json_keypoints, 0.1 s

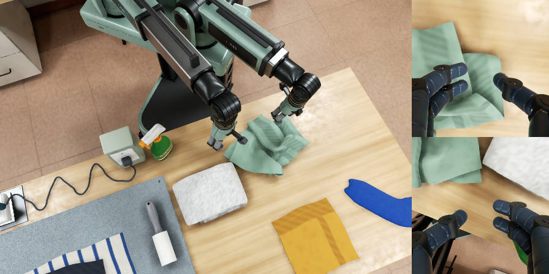R 379 397 1052, 0 -1 -100, 97 -26 0, 30, tips 0 -24 146, 12 23 147, -12 23 147. L 177 559 959, -3 -6 -100, -74 67 -2, 30, tips 0 24 146, 12 -23 147, -12 -22 147. Camera 700 507 2008, -30 -16 -94, -41 91 -2
{"right": {"points": [379.5, 398.3, 1172.1, 354.9, 403.8, 1052.1, 403.4, 390.8, 1052.1], "thumb": [0.0, -24.4, 146.0], "index": [11.5, 22.9, 146.9], "middle": [-11.5, 22.9, 146.9]}, "left": {"points": [180.4, 566.2, 1078.8, 158.1, 575.4, 958.7, 195.3, 542.1, 959.6], "thumb": [0.0, 24.1, 145.6], "index": [11.5, -23.3, 146.7], "middle": [-11.5, -22.5, 146.8]}}

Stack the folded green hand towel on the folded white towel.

{"right": {"points": [362.6, 417.2, 1116.6, 338.9, 425.4, 996.6, 385.7, 408.1, 996.6], "index": [11.5, 22.7, 147.0], "middle": [-11.5, 22.7, 147.0]}, "left": {"points": [180.4, 566.2, 1078.8, 157.9, 575.6, 958.6, 195.5, 541.9, 959.5], "thumb": [0.0, 24.6, 145.1], "index": [11.5, -23.4, 146.7], "middle": [-11.5, -22.8, 146.8]}}
